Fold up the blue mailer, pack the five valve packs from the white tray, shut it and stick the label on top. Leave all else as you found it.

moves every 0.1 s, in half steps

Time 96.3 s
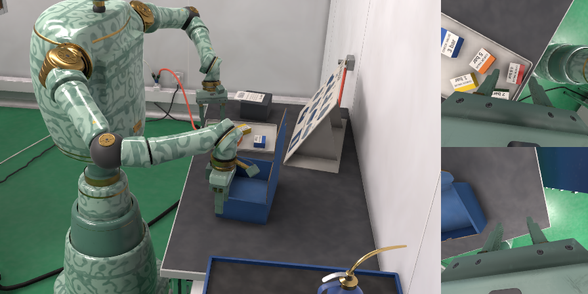C531 R508733559500600500476500403049e437682544 L499751705504596474401500484062e473675784

hold
hold
hold
L493526497502498500500
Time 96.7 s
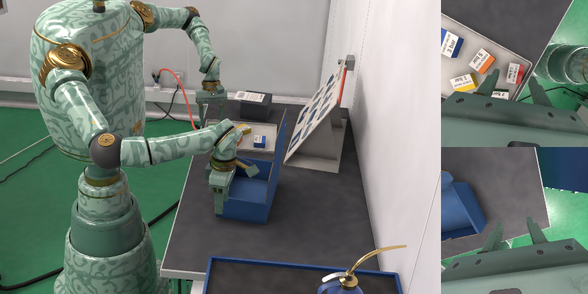C531 R508733559500600500476500403049e437682543 L499751705504596474401500484062e473675784

L489550494502496500500
L491556496
R500498500 L498548500
L498538502
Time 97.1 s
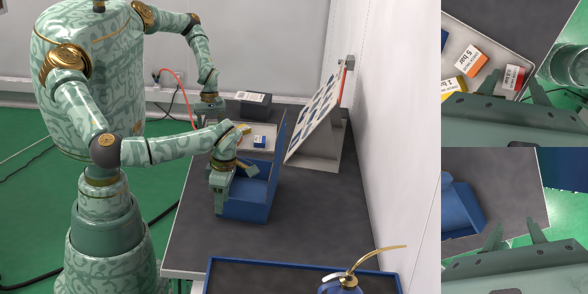C531 R508733559500600500476500403049e437682543 L497761704505597475402500482062e474681782

L498524500
L500512500
hold
hold
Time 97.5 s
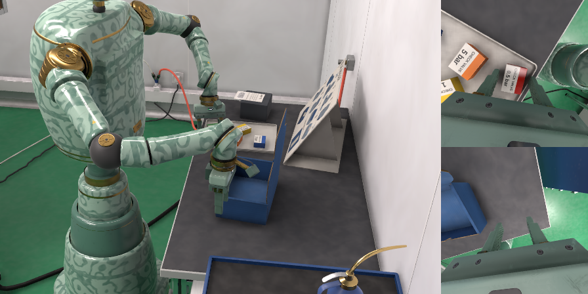C531 R508732559500600500476500403049e437682543 L497765704505597475402500483062e474682781

L500498500500500500460
L500498500500500500460
L500500500500500500460
L498500500500500500490
L498500500500500500490
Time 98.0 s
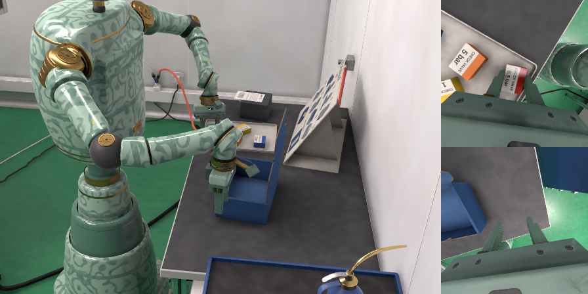C531 R508732559500600500476500403049e437682543 L497765704505597475402500483041e474682781

L500500500500500500490
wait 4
L500448500500492500500
L500398498500480500500
L507380486500462500500
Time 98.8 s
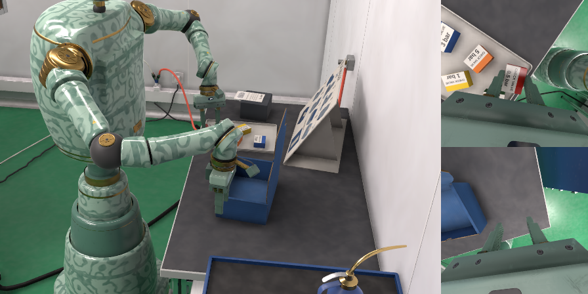C531 R508732559500600500476500403049e437682543 L498751704508597476404501472041e473678783

L517392464500446502500
L534428432500436502500
L546466403498434502500e584538408
L552488390498434500500
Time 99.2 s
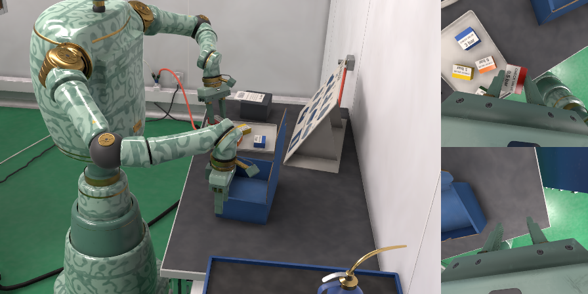C531 R508732559500600500476500403049e437682544 L506739688517597481426500433041e484680773

L553492386500434500500
L551494386500434500500
L551496388498438500500
L549496388498448500500
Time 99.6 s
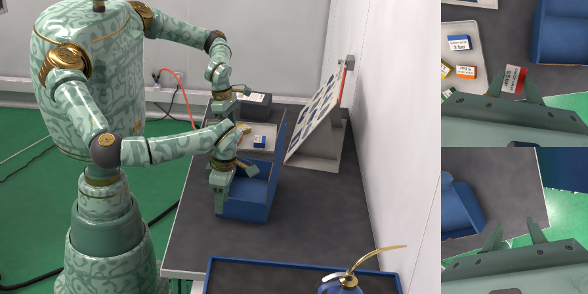C531 R508733559500600500476500403049e437682544 L515738668523597490459500409041e499685745

L549496386498462498500
L549496384500480498500
L549496384
L551496384
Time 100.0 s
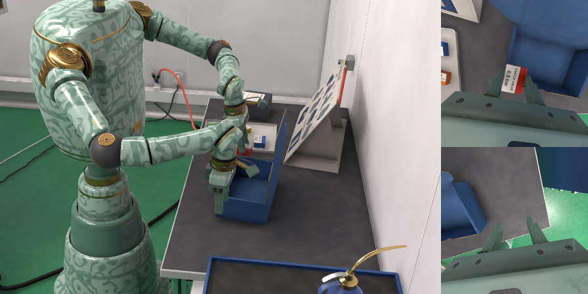C531 R508732559500600500476500403049e437682544 L527738641524597495476501403041e504685718

L549498386
L547510389
L543532398498500498500
L529570429
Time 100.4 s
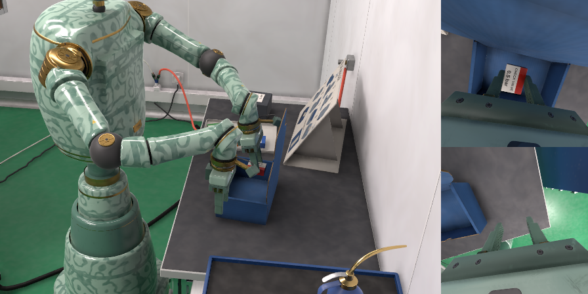C531 R508732559500600500476500403049e437682544 L536741621524597495477501403041e498683691

L515598464
L506600491
L502580500498502498500
L500556502
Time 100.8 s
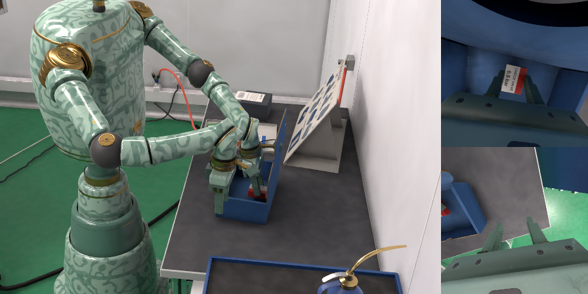C531 R508732559500600500476500403049e437682544 L538761616524597494477500403041e489688679

L500538500500502498511
L500520500
L500506502500500500500
hold
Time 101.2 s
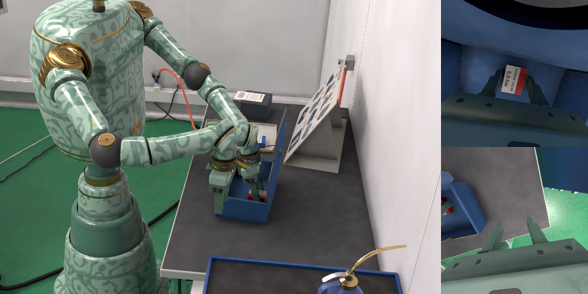C531 R508732559500600500476500403049e437682544 L538765616525597494476500403052e486689676

hold
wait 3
L498500502
hold
hold
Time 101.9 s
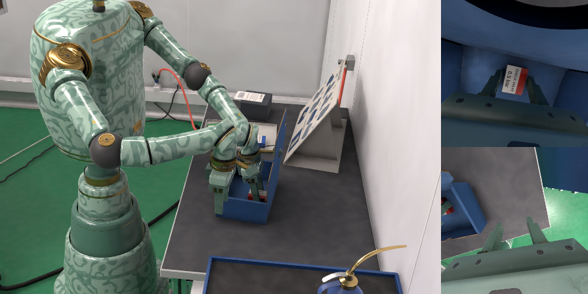C531 R508733559500600500476500403049e437682544 L538765616525597494476500403052e486689677

hold
L498442502
L498390509e558476566
L496378540e567472593
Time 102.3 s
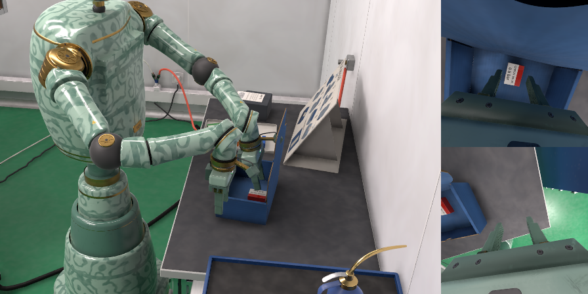C531 R508733559500600500476500403049e437682543 L538751617525597494476500403052e492687684

L490402571500500500503
L484438605
L480476624500502502503
L478498629502512502500
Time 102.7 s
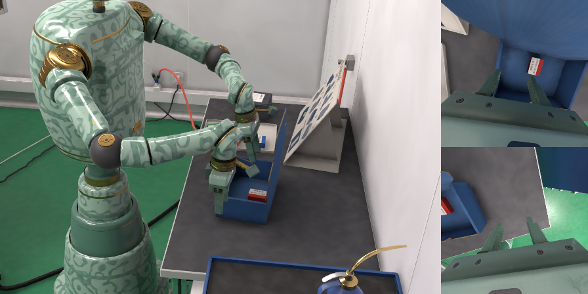C531 R508733559500600500476500403049e437682543 L535740636526596493475499403058e502686710

L479504620502524502503
L480504606502544500500
L480504596502564500500
L481504591502574500500
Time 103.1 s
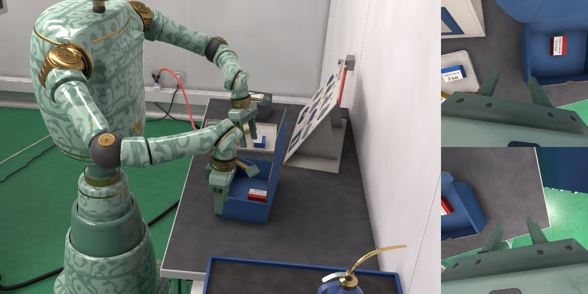C531 R508732559500600500476500403049e437682543 L530741660521597485442500419061e501688736

L481504589502576500500
L479504590502576500500
L479504590502576500500
L479504590500576500500
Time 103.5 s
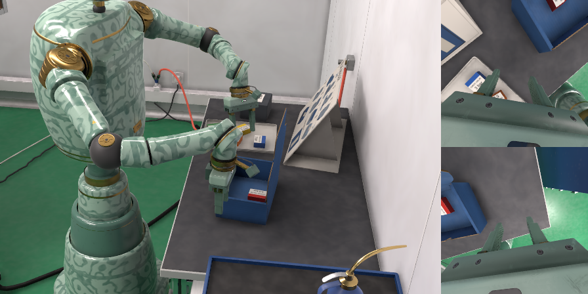C531 R508732559500600500476500403049e437682543 L526742679510597477408500461061e494686757

L479504590500574500500
L479506592502574500500
L481512589502574500500
L483534581502568500500
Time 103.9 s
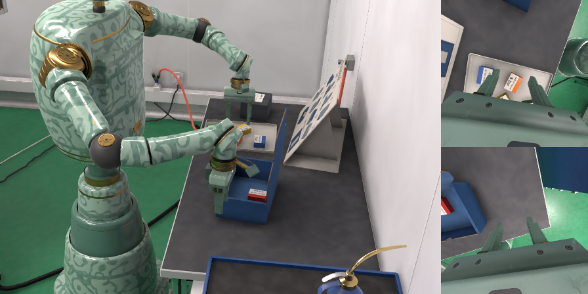C531 R508732559500600500476500403049e437682543 L522744698497597475401500514061e485682771

L485550568500556500500
L490538541500534500500
hold
hold
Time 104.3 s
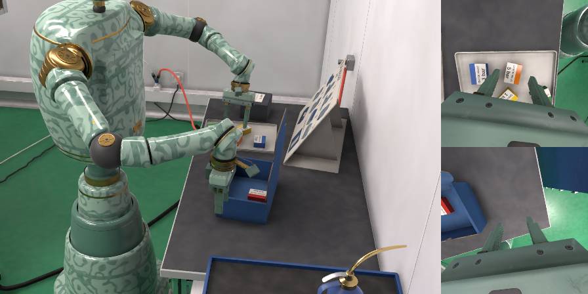C531 R508732559500600500476500403049e437682543 L520751705491597476406500534061e481683774

hold
hold
L500522502500498498500
L502546502500496498500
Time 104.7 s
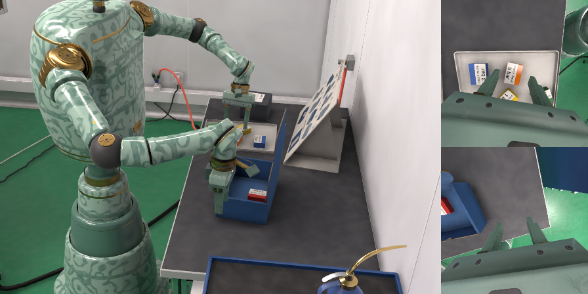C531 R508732559500600500476500403049e437682543 L520752705492597476406500533061e481683774

L500554500
L500548500
L500538500
L500526500
